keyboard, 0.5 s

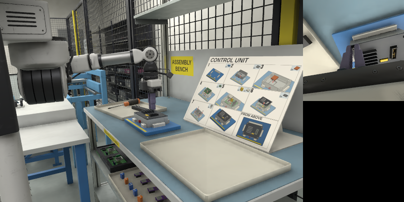R -7 229 998, 0 100 1, 41 1 -91, 7. Base. Camera 1145, -1 20 98, 100 5 0

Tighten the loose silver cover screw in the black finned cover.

> d1 w1 q32 z15
